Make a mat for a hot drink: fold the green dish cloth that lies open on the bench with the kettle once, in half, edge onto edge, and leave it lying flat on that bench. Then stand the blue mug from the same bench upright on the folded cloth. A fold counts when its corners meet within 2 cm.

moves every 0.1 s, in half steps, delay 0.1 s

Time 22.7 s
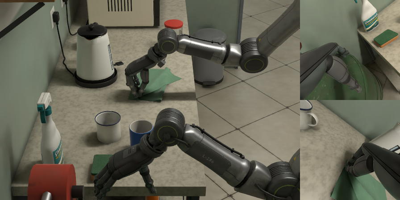C532 R479749666500600500401500512000t518549648i525561650m504555648r485557645l467560630e589711670 L476728505500600500600500498114t518513647i525376648m505376649r485375645l467377622e577711487

R488496502
hold
Rm502492495
Rt503524489i498485494m501498498r500504500l499503501
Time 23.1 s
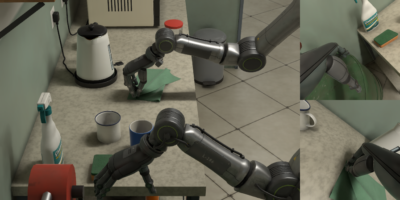C532 R477749666500600500401500512000t518549648i525561650m504555648r485557645l467560630e587710670 L476728505500600500600500498114t518513647i525376648m505376649r485375645l467377622e577711487

Rt501505497i499499498m500508500r500508500l500507501
Rt500492500i500509499m499515501r500509499l500511500
Rt500490500i500512500m500514500r500508499l500509500
Rt500488501i500510499m500511500r500508500l500507500
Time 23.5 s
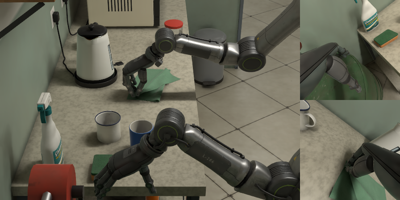C532 R477749666500600500401500512000t518549647i525564649m505563648r485564645l467566630e587710670 L476728505500600500600500498114t518513647i525376648m505376649r485375645l467377622e577711487

Rt500495501i500504500m500504500l500505500
Rm500501501
Rt500499500i500501500m500501500r500503500l500503500
R504498498t500499500i500501500m500501500l500502500
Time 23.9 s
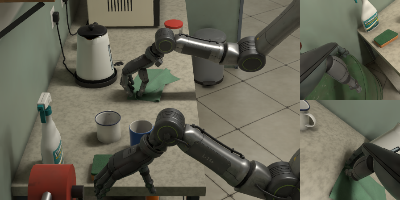C532 R477749666500600500401500512017t518539648i525573649m505573649r485572644l467574630e587710670 L476728505500600500600500498114t518513647i525376648m505376649r485375645l467377622e577711487

R505498497r500502500l500502500
R508496498t500498500i500502500m500502500r500503500l500503500
R511492499t500498500m500502500
R511482499t500497500i500503500m500503500r500503500l500503500
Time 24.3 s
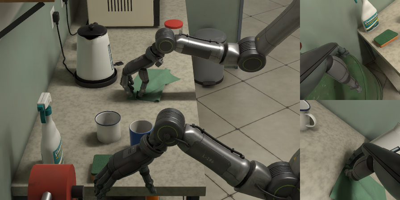C532 R477749666500600500401500512019t518537648i525574649m505574649r485575644l467577630e588711670 L476728505500600500600500498114t518513647i525376648m505376649r485375645l467377622e577711487

R512472501
R519460506t500496500i500504500m500504500r500504500l500504500
R530456518499502498500t500498500i500502500m500502500r500502500l500502500
R549464542t500495500i500504500m500504500r500504500l500504500
